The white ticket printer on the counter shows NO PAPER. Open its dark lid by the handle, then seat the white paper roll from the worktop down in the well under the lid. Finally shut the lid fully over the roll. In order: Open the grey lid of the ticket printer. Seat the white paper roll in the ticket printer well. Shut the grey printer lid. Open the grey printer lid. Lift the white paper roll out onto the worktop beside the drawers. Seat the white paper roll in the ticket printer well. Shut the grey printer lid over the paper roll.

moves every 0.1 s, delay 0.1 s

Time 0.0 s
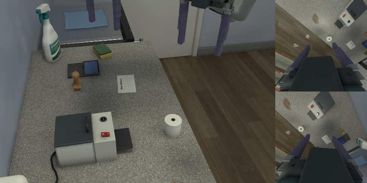C539 R480588435500600500417500556080e480551486 L539582391500600500417500556080e585544371

hold
R500502500 L500502500
R500506500e500506500 L500506500e500506500
R500512500e500513500 L500512500e500512500
R500518500e500519500 L500518500e500518500
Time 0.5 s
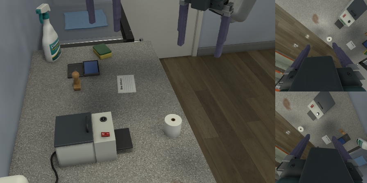C539 R480590435500600500417500556080e480552486 L539583391500600500417500556080e585545370

R500522500e500521501 L500522500e500522500
R500527500e500523502 L500528500e501526500
R500526500e500524501 L500527500e501525500
R500525500e500524501 L500525500e500524500
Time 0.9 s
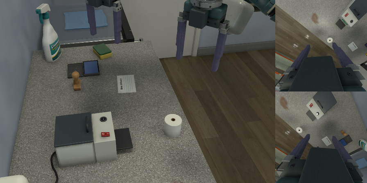C539 R480600435500600500417500556080e480560487 L539594391500600500417500556080e586554370

R500523500e500523500 L500522500e500523500
R500523500e500523500 L500522500e500523500
R500522500e500523500 L500522500e500522500
R500521500e500522500 L500522500e500522500
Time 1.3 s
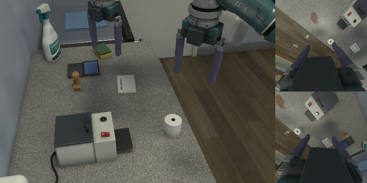C539 R480610435500600500417500556080e480570487 L539603391500600500417500556080e586564370

R500522500e500522500 L500522500e500522500
R500523500e500522500 L500522500e500522500
R500522500e500523500 L500522500e500522500
R500521500e500522500 L500522500e500522500
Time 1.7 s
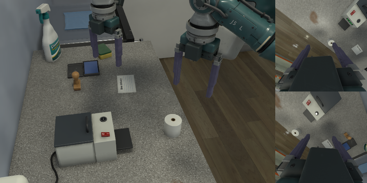C539 R480620435500600500417500556080e480580487 L539613391500600500417500557080e586573370

R500521500e500521500 L500521500e500521500
R500521500e500521500 L500520500e500521500
R500521500e500521500 L500521500e500521500
R500519500e500521499 L500519500e500520500
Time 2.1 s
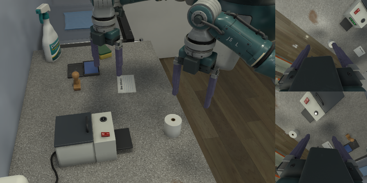C539 R480629435500600500417500556080e480589487 L539622391500600500417500556080e586582370

R500514500e499519498 L500514500e499517500
R500508500e499511498 L500507500
hold
R500500500
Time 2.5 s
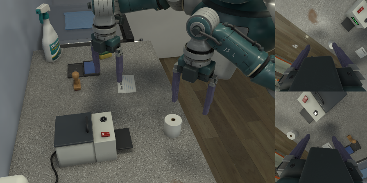C539 R480633435500600500417500556080e480596486 L539626391500600500417500556080e585589371

hold
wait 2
R498502497498497501494
R495505493496493503489e500495505
R493506490495490504500e499491507
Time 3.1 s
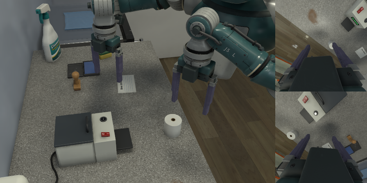C539 R480634435500600499417500555080e480596486 L539626391500600500417500557080e585589371

R492507488494489505483e499490507
R492508486493488505500
R491508485493487506488
R490508484492486506500
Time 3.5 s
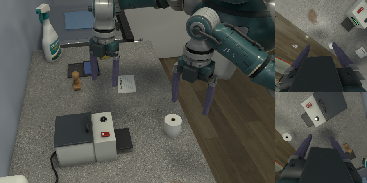C539 R477637430494599490409498541063e480593489 L539627391500600500417500556080e585589371

R490508483492485506495
R490508482491485507500
R491508482491485507494
R491508483491485507500
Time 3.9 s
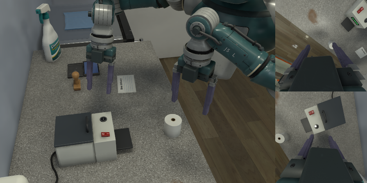C539 R473640423488597477403493522052e481594491 L539627391500600500417500556080e585589371

R491508483492485507495
R491508483492485506500
R491507484492486506494
R492506487493487505500
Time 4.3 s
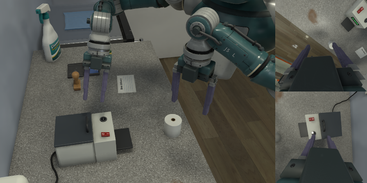C539 R469643416486592463401486501041e481595493 L539627391500600500417500556080e585589371

R494505488493489505495
R495505489494490504500
R495505491495492504500
R497503494497495502500
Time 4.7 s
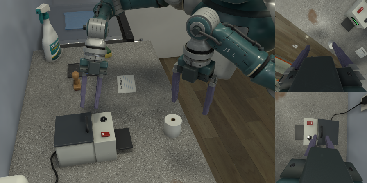C539 R466646411487587453403478486030e482595494 L539627391500600500417500556080e585589371

hold
hold
hold
R500503498500500500497
R500506496
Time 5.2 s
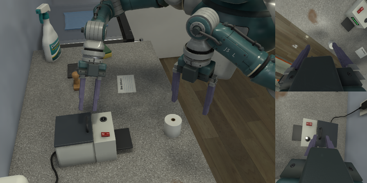C539 R465647409488586450405476482030e482596494 L539627391500600500417500556080e585589371

R500508494
R499509494
R498510493500500501497
R498510493
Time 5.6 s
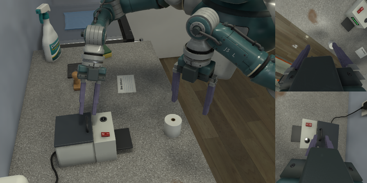C539 R465650407488586450405476482027e482598492 L539627391500600500417500556080e585589371

R499510493
R499510493
R499509494
R499507495
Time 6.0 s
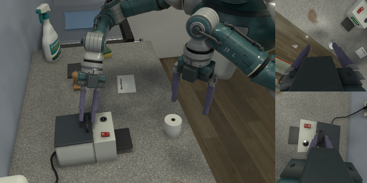C539 R465654404487586450405475482025e483602489 L539627391500600500417500556080e585589371

R499504497
R499502499
hold
R500500501500500500497
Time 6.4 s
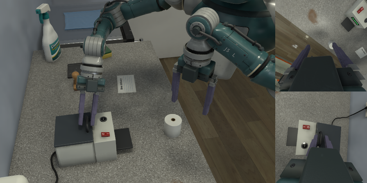C539 R464656403487586450405475482025e483603487 L539627391500600500417500556080e585589371

hold
hold
hold
R500500500500500500497
R500500500500500500497
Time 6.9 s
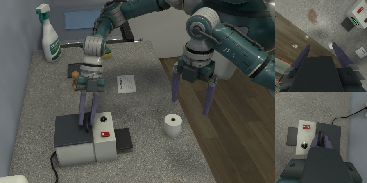C539 R464656403487585450405475482022e483603487 L539627391500600500417500556080e585589371

hold
R500500500500500500497
hold
R500500500500500500497
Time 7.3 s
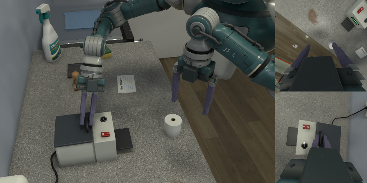C539 R464656403487585450405475482016e483603487 L539627391500600500417500556080e585589371

hold
R500500500500500500497
hold
R500500500500500500497
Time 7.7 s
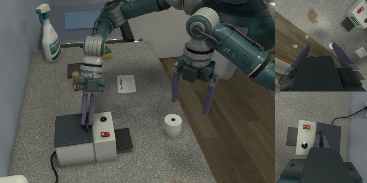C539 R464656403487586450405475482009e483603487 L539627391500600500417500556080e585589371

hold
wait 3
R499498499
R499496499
R498493499
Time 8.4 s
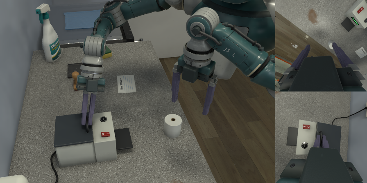C539 R464656403488586450405476482008e483603487 L539627391500600500417500556080e585589371

R497491499 L500500500
R495489499
R494488499
R492487498
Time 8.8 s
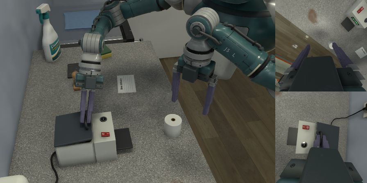C539 R463653403488586450405476482008e482602487 L539627391500600500417500556080e585589371

R490487498
R489487498
R488488498
R487489498
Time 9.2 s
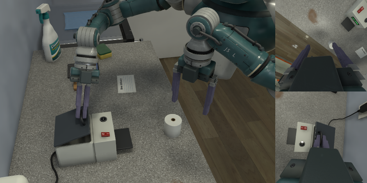C539 R461647402489586450405476481008e481601486 L539627391500600500417500556080e585589371

R486490497
R485492497
R485493497
R485494497
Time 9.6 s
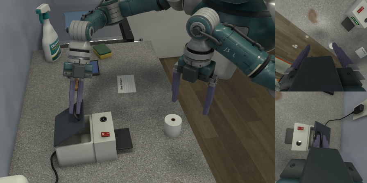C539 R456642401489585449405476481008e481599484 L539627391500600500417500556080e585589371

R486495497
R488497497
R490499498
hold
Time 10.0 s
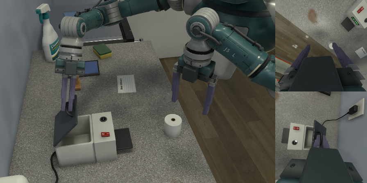C539 R451639400489585449405476481008e480599481 L539627391500600500417500556080e585589371

R497502499
hold
hold
R497500499501502500500
R494497499
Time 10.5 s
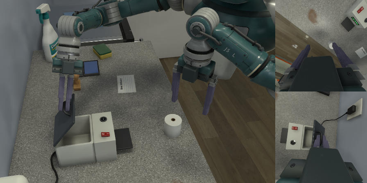C539 R450638400488585449405476481008e480598480 L539627391500600500417500556080e585589371

R490495498501502499500
R488495498
R486495498500502499500
R486495498500502499500
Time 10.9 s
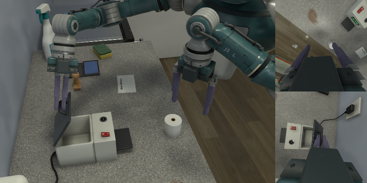C539 R447637400490586450404478481008e480598477 L539627391500600500417500556080e585589371

R485496497500502499500
R484497497
R484497497500502499500
R484498496
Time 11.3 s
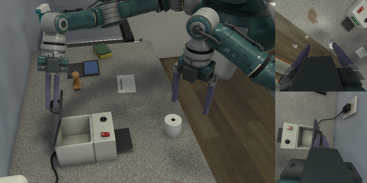C539 R441636399492586450404480481008e479596471 L539627391500600500417500556080e585589371

R484499497
R486500497500502500500
R486501497500502499500
R488502496
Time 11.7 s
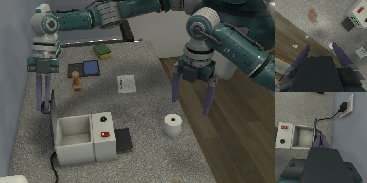C539 R436636398493587451404482481008e479594465 L539627391500600500417500556080e585589371

R490502497500502500500
R493502498
hold
hold
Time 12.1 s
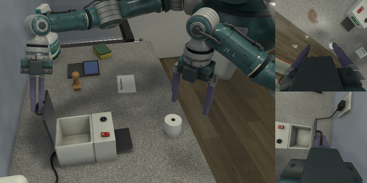C539 R432637397494587451403483481008e480590459 L539627391500600500417500556080e585589371

hold
R498500499501501500506
R498499499
R498498499500501500500
